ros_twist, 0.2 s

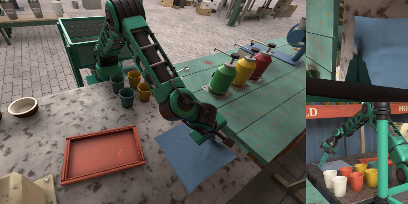R 948 158 23, 2 58 -82, -2 -82 -58, 2. Camera 1082 -288 558, -57 43 -70, 52 85 10

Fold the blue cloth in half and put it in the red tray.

twist: {linear: {x: -0.004, y: -0.025, z: 0.007}, angular: {x: 0.69, y: -0.03, z: -0.01}}
gripper: {position: 0.000}
